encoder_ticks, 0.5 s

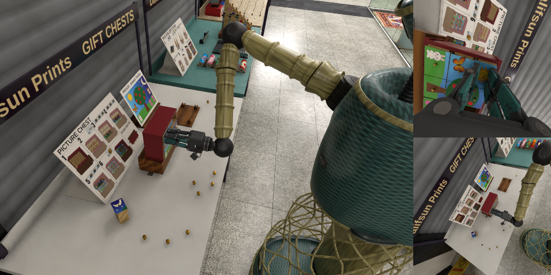R joints 106 39 35 127 -11 100 43, 740 -240 202, 97 -22 0, 0 0 100, 20. Torso joints 706. Base. Camera 621 647 987, -3 -75 -66, -100 0 5
3249,2492,2448,3494,1920,3181,2540,20,706,0,0,2048

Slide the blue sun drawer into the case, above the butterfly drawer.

3227,2445,2484,3510,1994,3218,2504,27,706,0,0,2048
